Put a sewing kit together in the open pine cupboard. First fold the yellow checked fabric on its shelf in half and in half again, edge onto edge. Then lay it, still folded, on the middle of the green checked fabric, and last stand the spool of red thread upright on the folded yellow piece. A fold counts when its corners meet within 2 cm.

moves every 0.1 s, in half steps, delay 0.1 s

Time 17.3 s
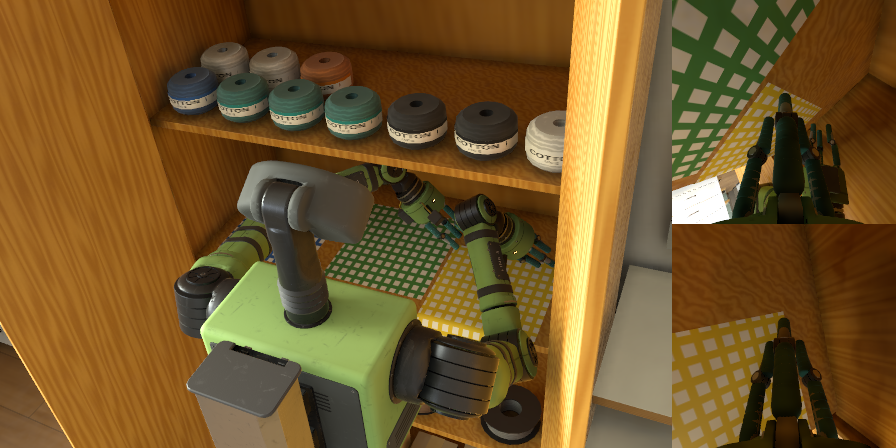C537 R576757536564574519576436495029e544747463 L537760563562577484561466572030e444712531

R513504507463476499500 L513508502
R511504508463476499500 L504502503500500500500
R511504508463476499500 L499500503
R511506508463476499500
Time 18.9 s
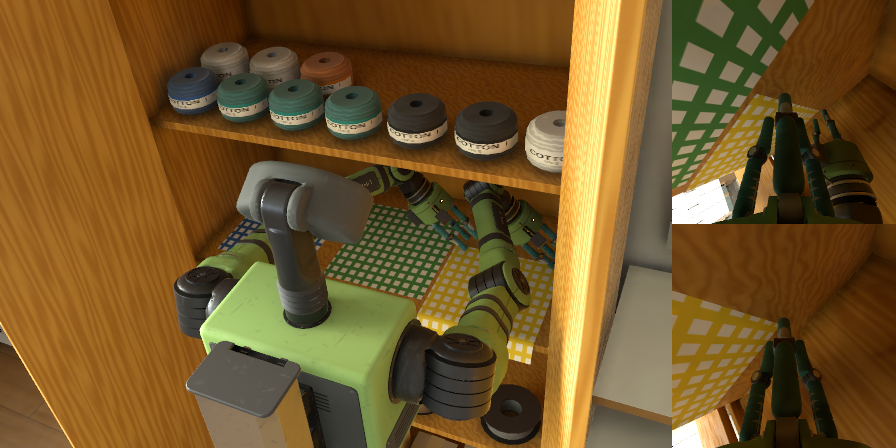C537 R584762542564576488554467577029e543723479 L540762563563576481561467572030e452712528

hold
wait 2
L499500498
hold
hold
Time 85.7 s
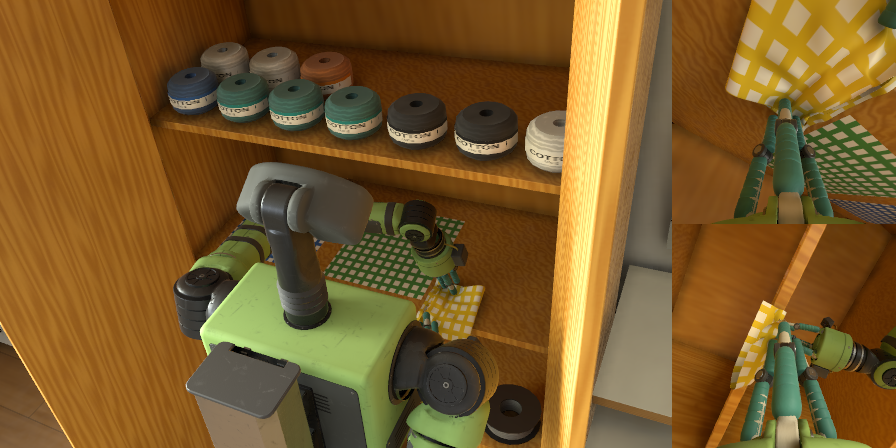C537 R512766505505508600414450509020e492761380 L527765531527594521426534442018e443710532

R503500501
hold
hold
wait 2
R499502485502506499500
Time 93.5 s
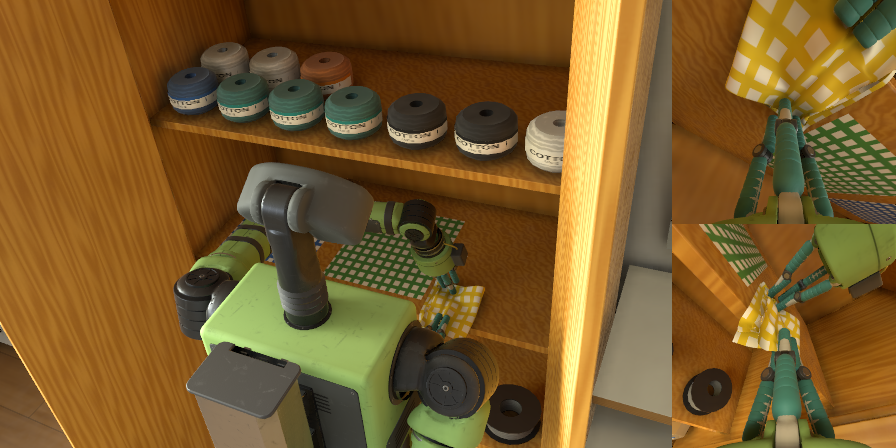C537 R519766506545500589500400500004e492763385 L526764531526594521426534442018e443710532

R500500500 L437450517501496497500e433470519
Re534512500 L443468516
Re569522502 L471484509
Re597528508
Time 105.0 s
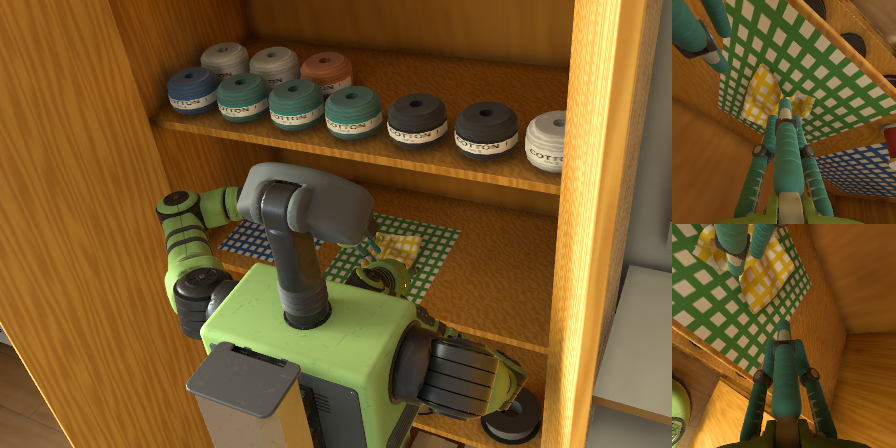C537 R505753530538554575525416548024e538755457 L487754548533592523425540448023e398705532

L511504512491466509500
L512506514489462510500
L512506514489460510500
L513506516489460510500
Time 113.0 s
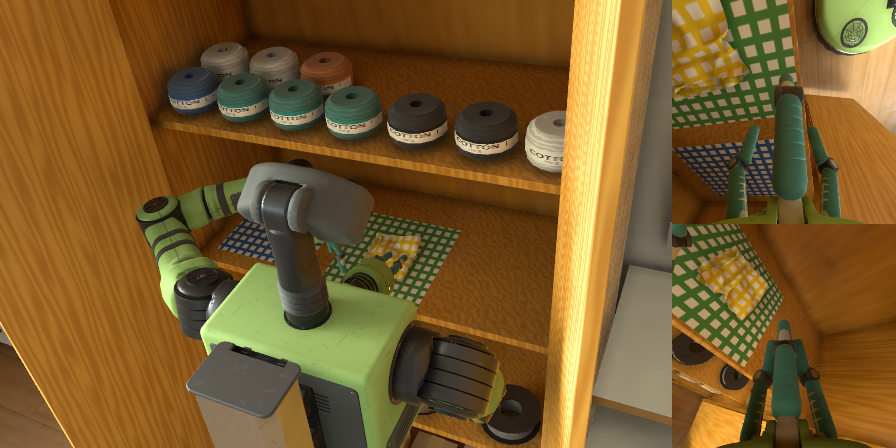C537 R499739522542534584515406531024e528759455 L462755546509600502483504402075e389704528

hold
hold
hold
L484506513
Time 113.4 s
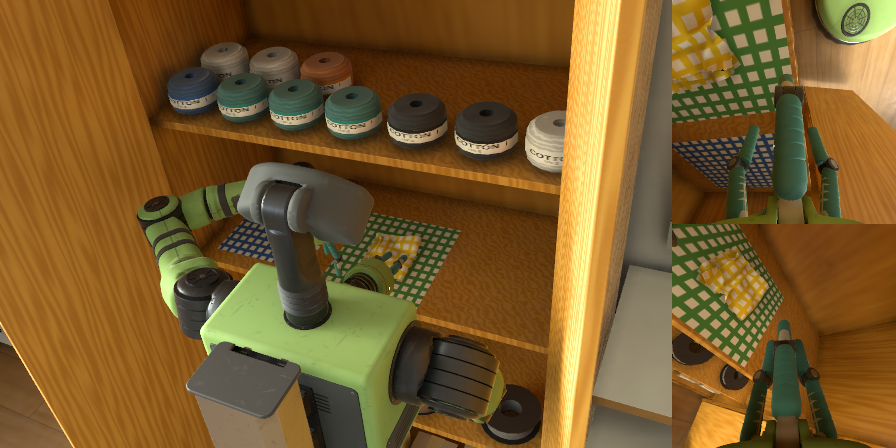C537 R499739522542534584515406531024e528759455 L460756545505600505483505402075e389704528

L469512527
L455516539
L453518540
L460516532
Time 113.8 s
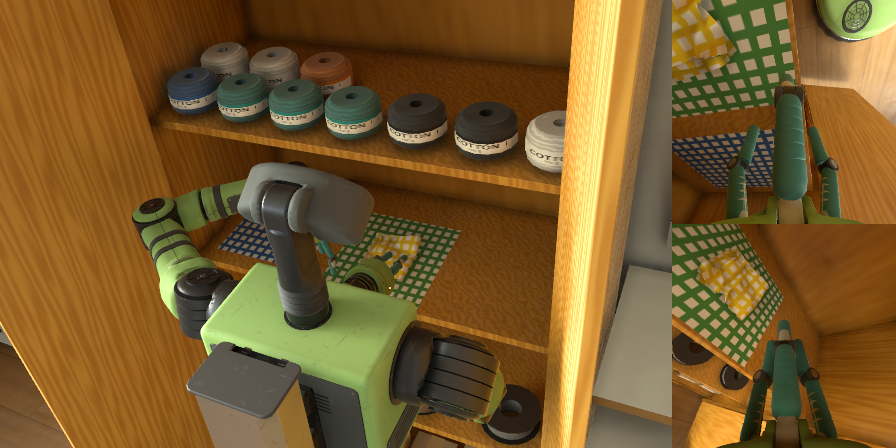C537 R499739522542534584515406531024e529759455 L456757549505600505482505402075e386705527

L470516525
L482510514
hold
hold
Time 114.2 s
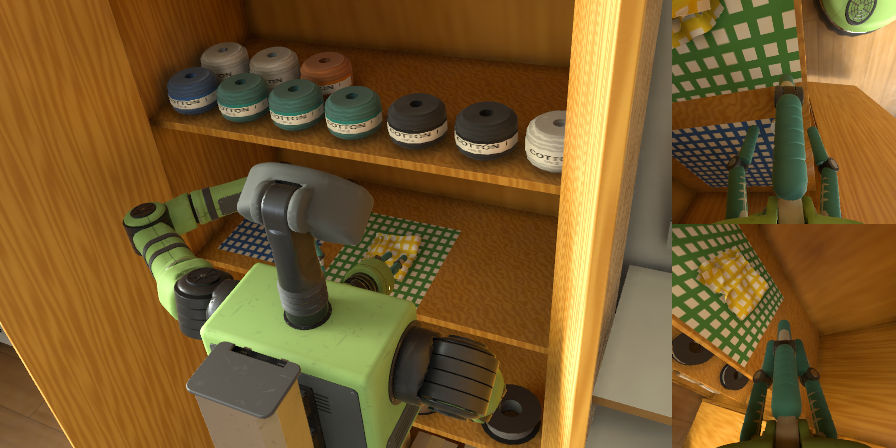C537 R499739522542534584515406531024e529759455 L450760554505600504483505402075e383705525

hold
L502500499500500500460
L500500500500500500460
L500500500500500500460
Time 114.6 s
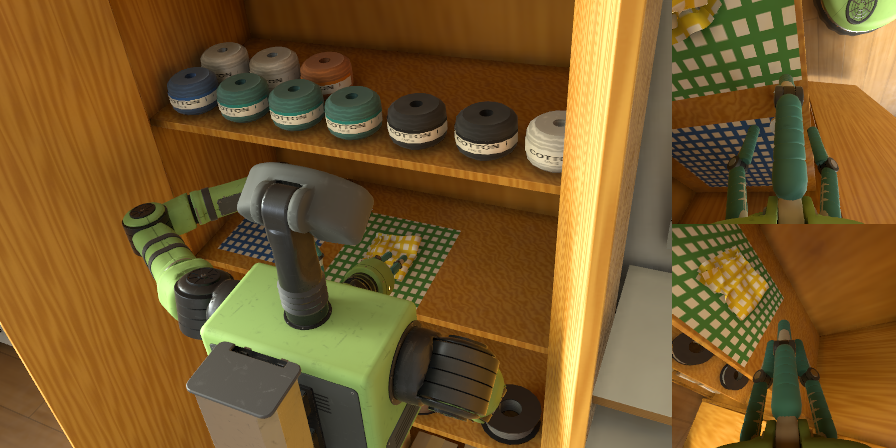C537 R499739522542534584515406531024e529759455 L450760554505600505483505402071e382705525

L500500500500500500464
hold
hold
hold
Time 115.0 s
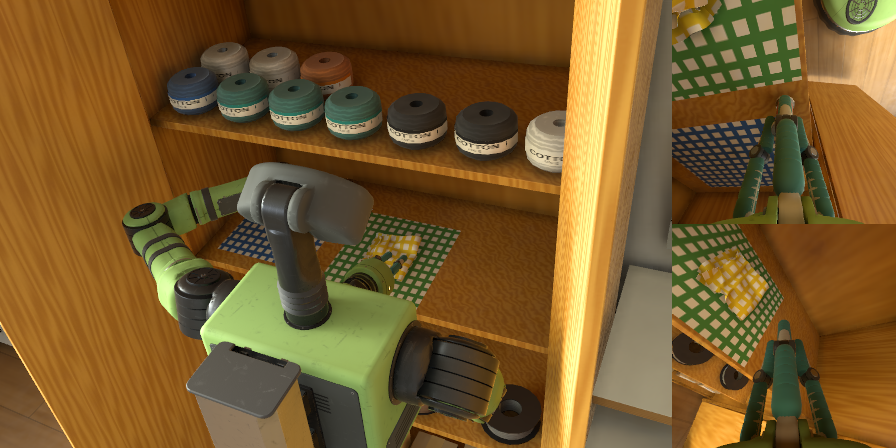C537 R499739522542534584515406531024e529759455 L450760554505600505483505402025e382705525

hold
L505480502
L517462502
L545456508
L576470512e569486536
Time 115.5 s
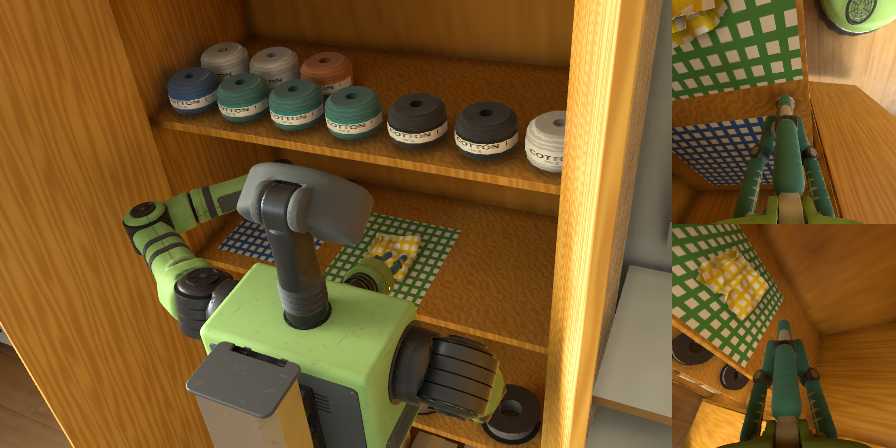C537 R499739522542534584515406531024e529759455 L451757554505600505483505402025e383704525

L601484520e592492542
L613494522
L616498523
L615498521
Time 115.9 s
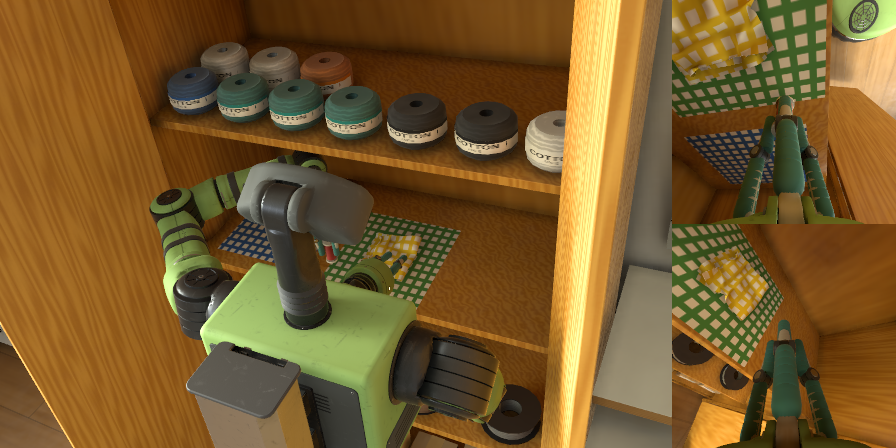C537 R499739522542534584515406531024e528759455 L466753557504600504482505402025e398703532

L609500520
L602502519
L587506515
L572510512
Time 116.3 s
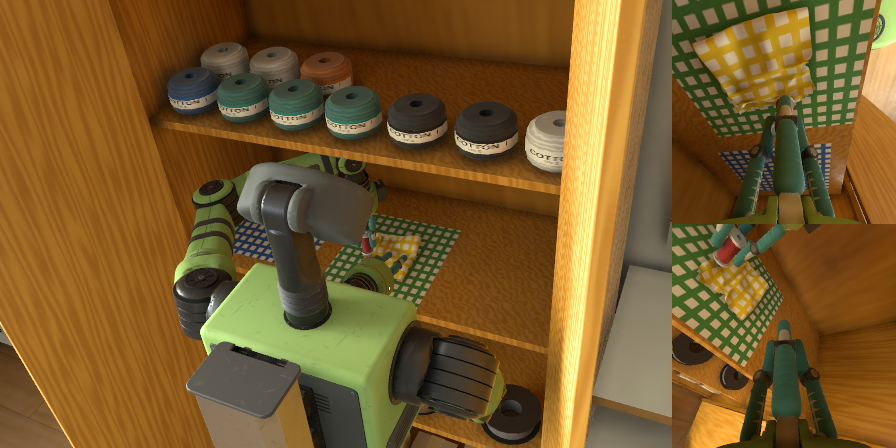C537 R499739522542534584515406531024e528759455 L486753561504600504482505402025e418703536

L553512511
L539512506
L522508504
hold
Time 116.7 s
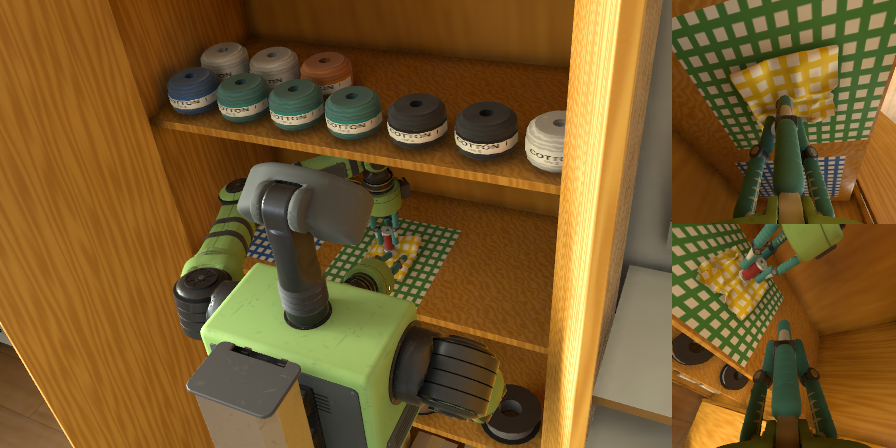C537 R499739522542534584515406531024e528759455 L497755563504600504482505402025e429704536

hold
hold
L500508500
L500514500
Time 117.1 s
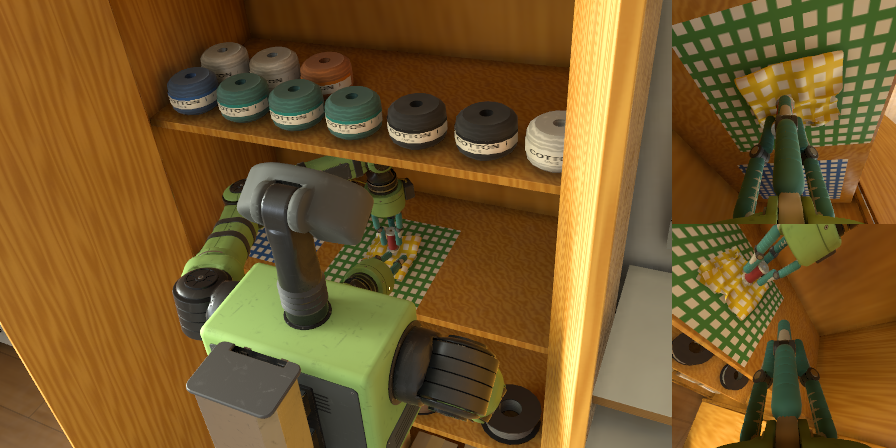C537 R499739522542534584515406531024e529759455 L498756563505600505482505402025e431704535

L500518500
L500516500
L500512500
L500508500
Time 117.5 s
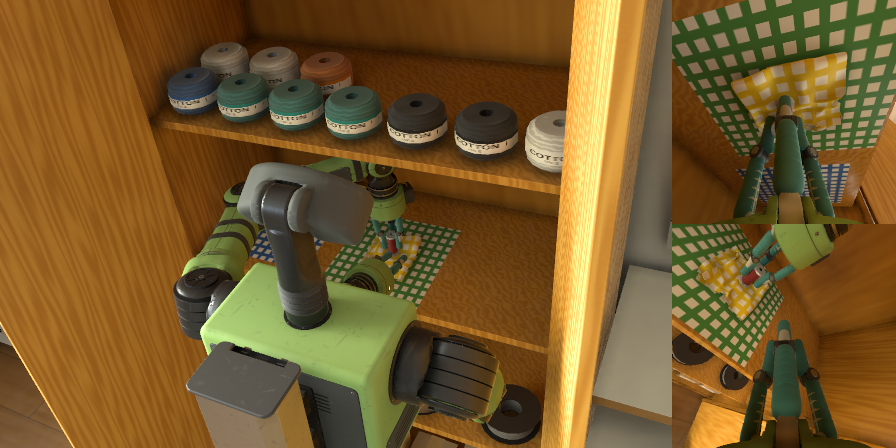C537 R499739522542534584515406531024e529759455 L498759563505600504483505402025e431705535

hold
L500502500
hold
hold
L500500500500500500540
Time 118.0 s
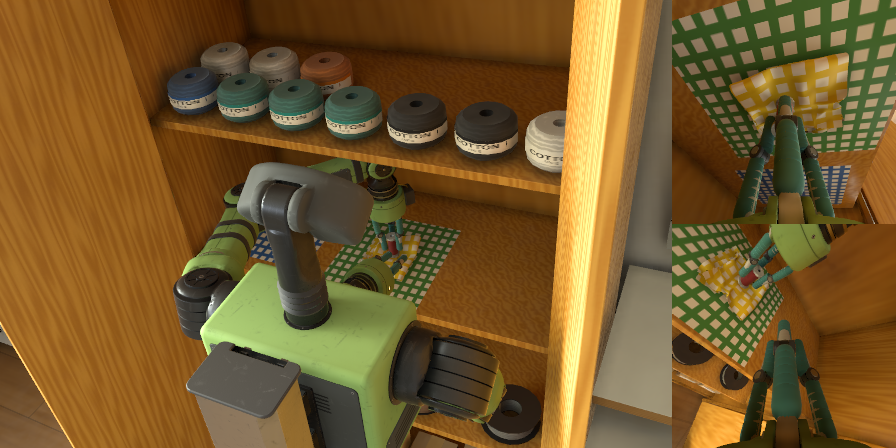C537 R499739522542534584515406531024e529759455 L498759563505600505482505402025e431706535

L500500500500500500540
L500500500500500500540
L500500500500500500540
hold
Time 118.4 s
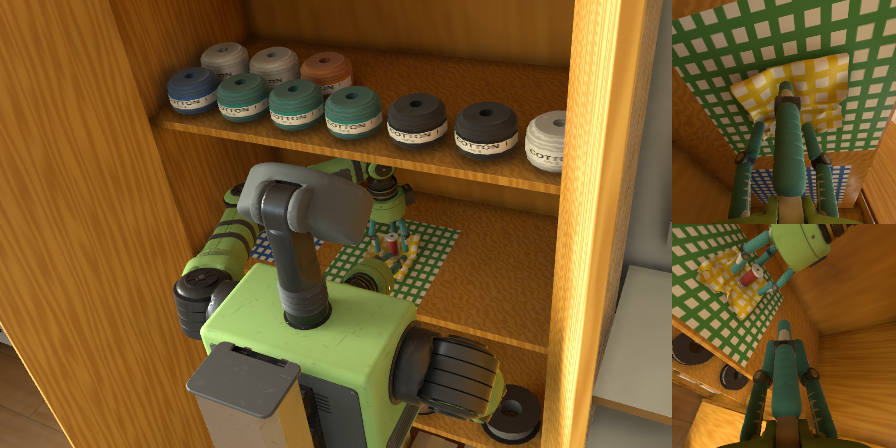C537 R499739522542534584515406531024e529759455 L498759563505600505482505402066e431706535

hold
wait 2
L500498500
L500494500
L500492500
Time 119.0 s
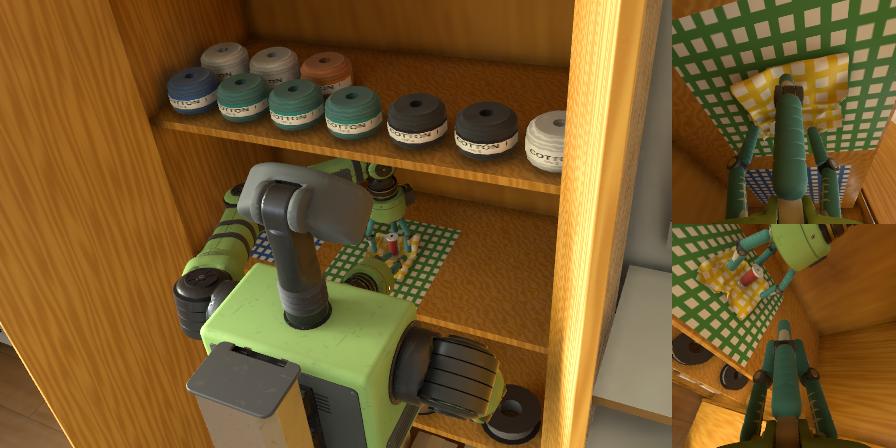C537 R499739522542534584515406531024e529759455 L498759563505600505482505402076e431706535

hold
hold
hold
L481496494
L461492486
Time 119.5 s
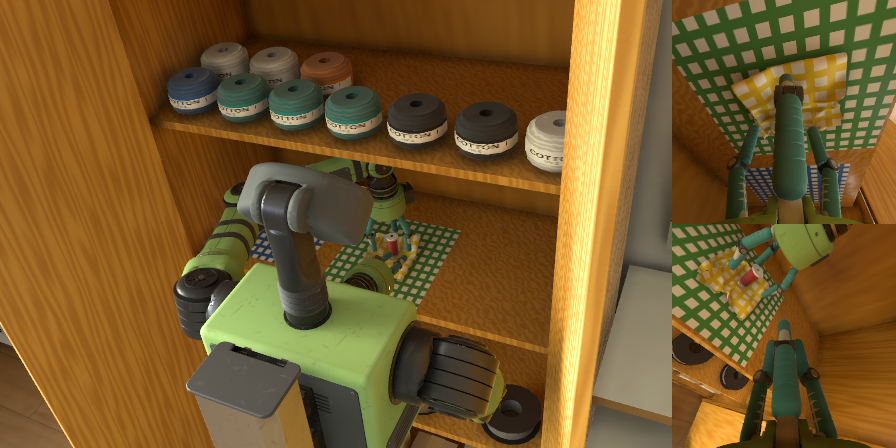C537 R499739522542534584515406531024e529759455 L498758563505600505482505402075e431706535

L436488477499500498500e423492504
L426488471497500495500
L433488472492500484500
L449488472483500473500
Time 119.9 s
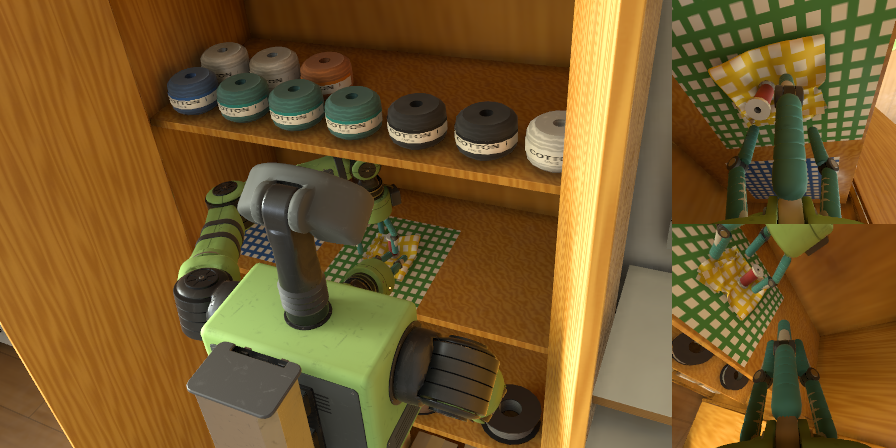C537 R499739522542534584515406531024e529759455 L489757560506600505483506402076e419705536

L466488477478502466500
L472490481476502463500
L477490483478502462500
L480490483479500464500
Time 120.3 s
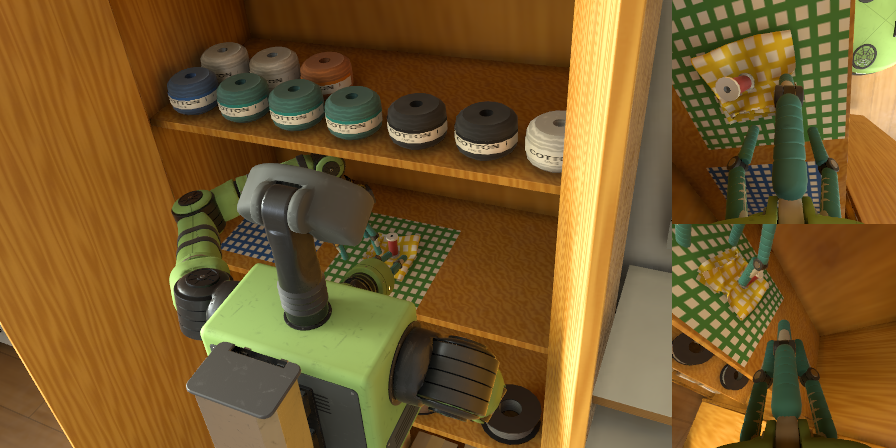C537 R499739522542534584515406531024e528759455 L482754555524597494482498402076e403707533

L483490484482500469500
L486492490486500473500
L492496493492502484500
L496498497
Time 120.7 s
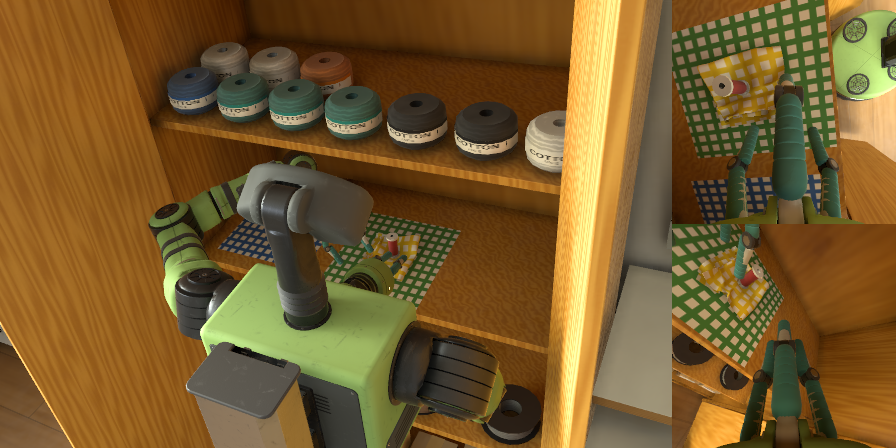C537 R499739522542534584515406531024e528759455 L478753553543589483481491402076e392710529

hold
hold
L499504485490494503500
L497506468483486507500
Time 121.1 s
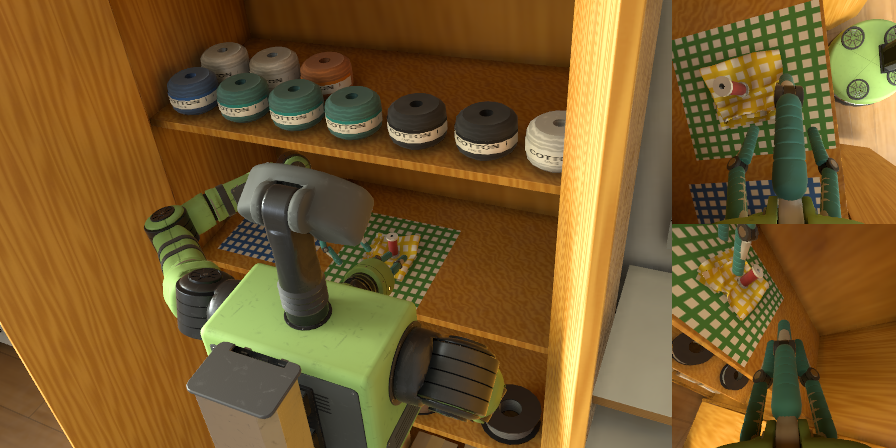C537 R499739522542534584515406531024e528759455 L478752552546587482480490403076e391711528

L495510451476480510500
L495510444472478512500
L496520441472478510500
L497530447473480509500
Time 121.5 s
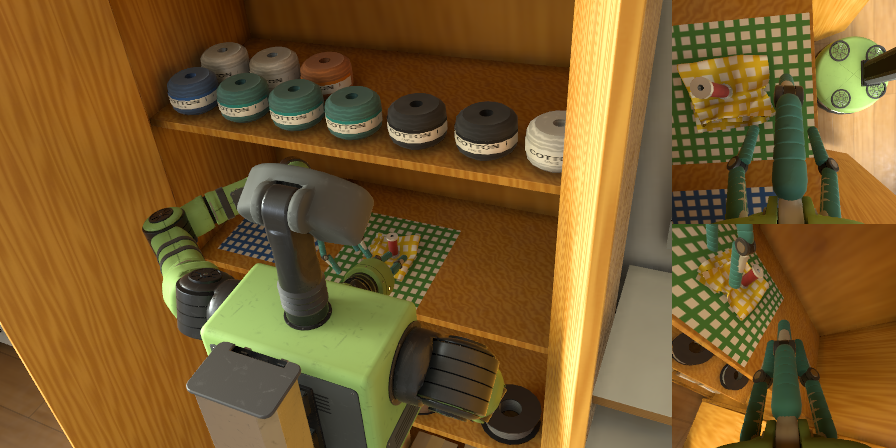C537 R499739522542534584515406531024e528759455 L477754545544586475491477403076e390711528

L498538462483488507500
L500538478
L502530490
L503522496
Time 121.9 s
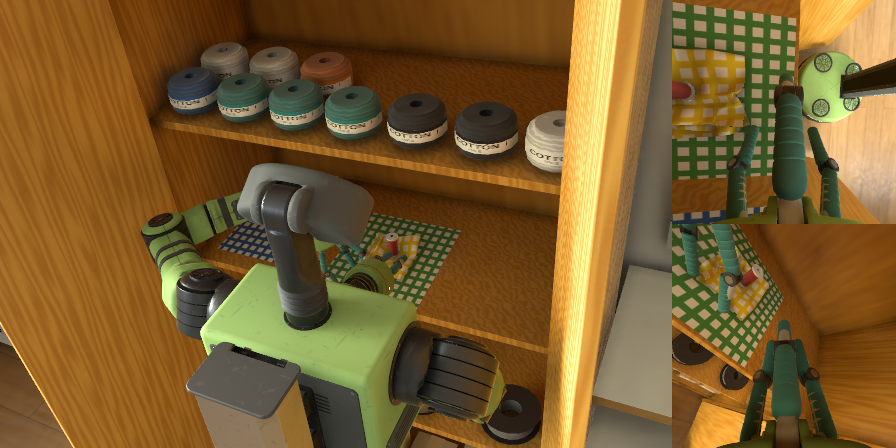C537 R499739522542534584515406531024e528759455 L477760538543585469500466406076e389714527

L505512504500500500500
L508506511e509498504
L511502517e513494507
L513500516
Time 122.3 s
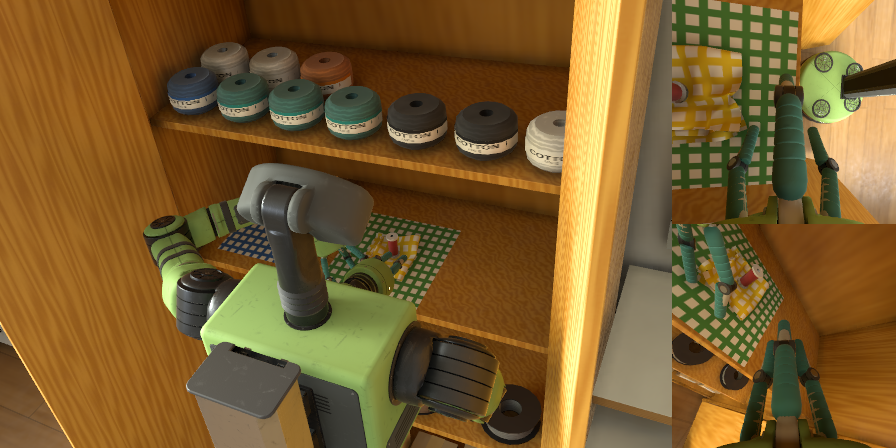C537 R499739522542534584515406531024e528759455 L478763538543585469501465406076e390715527

L508498511
L502498504
L495496494
L488490490
